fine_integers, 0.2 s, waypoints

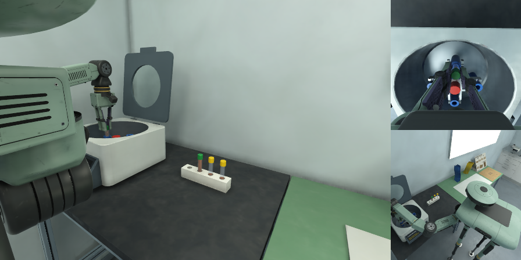R 686 361 156, 0 0 -100, 98 -18 0, 18. Base. Camera 68 -323 385, 89 36 -27, 38 -92 2
68593,36148,15552,-24093,-20154,60,1835,0,0,0

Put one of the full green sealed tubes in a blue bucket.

68590,36251,15114,-24093,-20165,69,0,-17,-7,0
